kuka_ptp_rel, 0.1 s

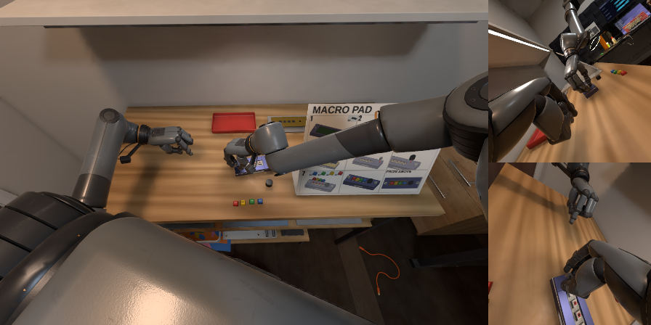R joints 100 19 -119 98 47 -11 61, 445 188 41, -1 0 -100, 22 98 0, 15, tips 17 31 124, 25 63 125, 6 63 124, -13 41 64. L joints -13 31 29 106 102 -87 -72, 420 359 65, 25 -47 -85, -40 75 -53, 0, tips 23 -44 81, 23 -47 124, 6 -44 75, -13 -41 67. Torso joints 635. Head 22 56. Camera 116 27 597, 52 21 -83, 37 -93 0

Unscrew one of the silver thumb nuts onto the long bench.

R: PTP_REL {A1 -4.01, A2 -0.30, A3 2.89, A4 0.79, A5 -4.30, A6 -9.55, A7 8.13}
R: GRIP(14.8)
L: PTP_REL {A1 0.03, A2 -0.22, A3 -0.28, A4 -0.68, A5 -0.21, A6 0.05, A7 -0.79}
SET_torso({t1 5.3})
